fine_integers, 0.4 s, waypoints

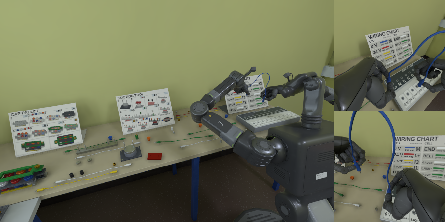R 493 -129 1019, 2 64 -77, 100 -2 0, 2, tips 18 34 106, 18 56 108, 7 45 63, -10 43 56, -22 42 51. L 527 -30 1063, -12 -60 -79, -98 20 -1, 2, tips 17 -34 106, 19 -56 108, 6 -45 63, -10 -43 56, -22 -42 50. Base. Camera -366 682 1496, 87 -15 -46, -21 -98 -6
49283,-12899,101885,-18392,-17982,-6721,180,1766,3397,10626,1849,5638,10805,673,4516,6251,-1011,4275,5564,-2190,4156,5102,52689,-2972,106330,16235,-20022,5627,185,1739,-3378,10643,1852,-5634,10829,646,-4492,6251,-1024,-4289,5559,-2221,-4209,5048,0,0,0

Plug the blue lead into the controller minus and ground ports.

51975,-24097,100384,-18738,-17663,-6873,96,1764,3697,10430,1950,5081,10501,674,4468,6284,-1063,4257,5565,-2152,4154,5108,59809,-13362,100144,13209,-22210,4527,10,1754,-3721,10455,1978,-5013,10447,646,-4494,6243,-1040,-4309,5542,-2182,-4210,5039,-6,28,2
